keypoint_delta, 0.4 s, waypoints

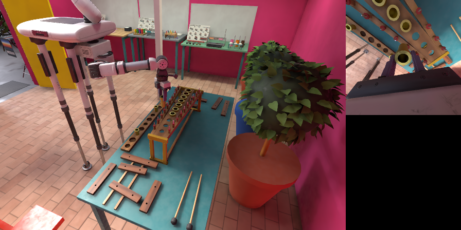R -56 580 1009, 0 100 0, 57 0 -82, 40. Base. Camera 933, 1 58 82, 100 -1 0

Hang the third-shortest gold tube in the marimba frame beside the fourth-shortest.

R540536460510502486495500507 B500499500
